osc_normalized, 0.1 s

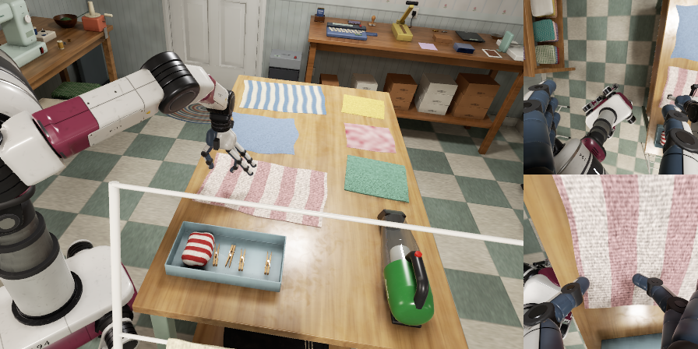R 623 -72 75, 0 -3 -100, 65 -76 2, 54, tips 0 -36 145, 23 102 129, 0 35 147, -23 103 129. L 497 207 599, -4 27 -96, 68 -70 -23, 126, tips 0 76 145, 23 -74 147, 0 -74 147, -23 -74 147. Camera 109 -888 813, 51 60 -62, 79 -60 7

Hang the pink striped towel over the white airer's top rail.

[0.021, 0.040, -0.006, 0.003, -0.004, -0.003, 0.15, 0.000, 0.000, 0.000, 0.000, 0.000, 0.000, 0.000, 0.000, 0.000, 0.000, 0.000, 0.000, 0.000, 0.000, 0.000, 0.000, 0.000, 0.000, -1.00, 0.000, 0.000, 0.000, 0.000, 0.000, 0.000, 0.000, 0.000, 0.000, 0.000, 0.000, 0.000]
